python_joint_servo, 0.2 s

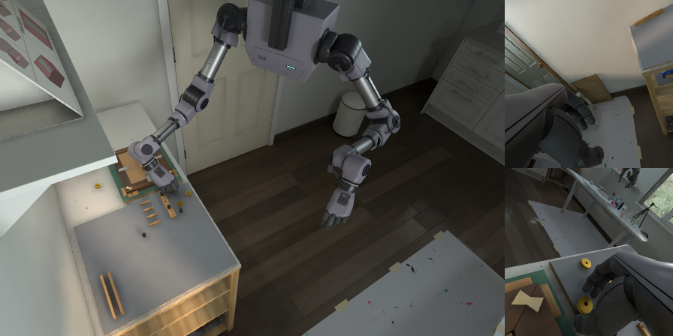R joints 26 11 53 49 -86 -102, 484 -269 27, 0 4 -100, 0 100 4, 34, tips 15 22 124, 23 72 125, 5 71 125, -11 40 66, -27 38 60. L joints -20 42 122 25 -59 24, 402 401 202, 1 -1 -100, -100 1 -1, 34, tips 15 -23 124, 23 -71 125, 5 -71 125, -11 -40 66, -27 -38 60. Torso joints 709. Base. Camera 1126 388 1142, -63 -26 -73, -46 88 8
right.servo_j([0.456, 0.200, 0.921, 0.861, -1.502, -1.779])
right.gripper.move(0.034)
right.move_thumb(0.015, 0.022, 0.124)
right.move_index(0.023, 0.072, 0.125)
right.move_middle(0.005, 0.071, 0.125)
right.move_ring(-0.011, 0.040, 0.066)
right.move_little(-0.027, 0.038, 0.060)
left.servo_j([-0.356, 0.736, 2.131, 0.438, -1.036, 0.421])
left.gripper.move(0.034)
left.move_thumb(0.015, -0.023, 0.124)
left.move_index(0.023, -0.071, 0.125)
left.move_middle(0.005, -0.071, 0.125)
left.move_ring(-0.011, -0.040, 0.066)
left.move_little(-0.027, -0.038, 0.060)
torso.move(0.709)
base.move(0.000, 0.000, 0.000)

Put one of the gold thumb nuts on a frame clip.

right.servo_j([0.461, 0.200, 0.904, 0.861, -1.495, -1.789])
right.move_index(0.023, 0.071, 0.125)
right.move_ring(-0.011, 0.039, 0.066)
right.move_little(-0.027, 0.038, 0.059)
left.move_middle(0.005, -0.071, 0.124)
left.move_little(-0.027, -0.038, 0.059)
